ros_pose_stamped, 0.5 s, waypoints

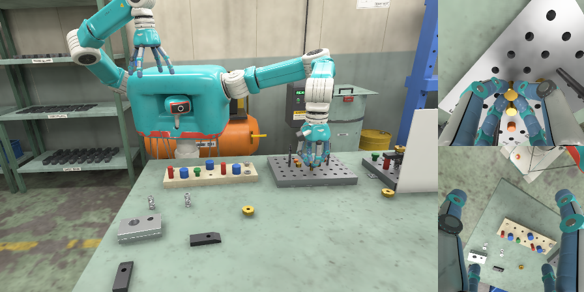R 352 39 322, 0 0 -100, 0 100 0, 126, tips 0 -73 123, 72 0 123, 0 72 123, -72 0 123. L 399 554 53, 0 0 -100, 23 -97 0, 12, tips 0 13 123, 13 0 123, 0 -13 123, -13 0 122. Base. Camera 1156 452 395, -91 -22 -36, -22 97 -4
right_pose: {position: {x: 0.3524, y: 0.0394, z: 0.3219}, orientation: {x: 0.000, y: -1.000, z: 0.000, w: 0.001}}
right_gripper: {position: 0.1261}
right_thumb: {thumb_x: 0.0000, thumb_y: -0.0725, thumb_z: 0.1232}
right_index: {index_x: 0.0724, index_y: 0.0000, index_z: 0.1233}
right_middle: {middle_x: 0.0000, middle_y: 0.0724, middle_z: 0.1233}
right_ring: {ring_x: -0.0724, ring_y: 0.0000, ring_z: 0.1233}
left_pose: {position: {x: 0.3990, y: 0.5541, z: 0.0530}, orientation: {x: -0.993, y: -0.114, z: -0.002, w: 0.001}}
left_gripper: {position: 0.0124}
left_thumb: {thumb_x: 0.0000, thumb_y: 0.0130, thumb_z: 0.1226}
left_index: {index_x: 0.0127, index_y: 0.0000, index_z: 0.1231}
left_middle: {middle_x: 0.0000, middle_y: -0.0128, middle_z: 0.1228}
left_ring: {ring_x: -0.0129, ring_y: 0.0000, ring_z: 0.1225}
base: {forward: 0.0000, left: 0.0000, turn_left: 0.000}

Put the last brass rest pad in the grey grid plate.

right_pose: {position: {x: 0.3525, y: 0.0394, z: 0.3224}, orientation: {x: 0.000, y: -1.000, z: 0.000, w: 0.000}}
left_pose: {position: {x: 0.3995, y: 0.5540, z: 0.0490}, orientation: {x: -0.994, y: -0.114, z: -0.002, w: 0.001}}
left_gripper: {position: 0.0000}
left_thumb: {thumb_x: 0.0000, thumb_y: 0.0029, thumb_z: 0.1176}
left_index: {index_x: -0.0033, index_y: 0.0020, index_z: 0.1141}
left_middle: {middle_x: 0.0010, middle_y: 0.0032, middle_z: 0.1138}
left_ring: {ring_x: 0.0021, ring_y: 0.0020, ring_z: 0.1145}
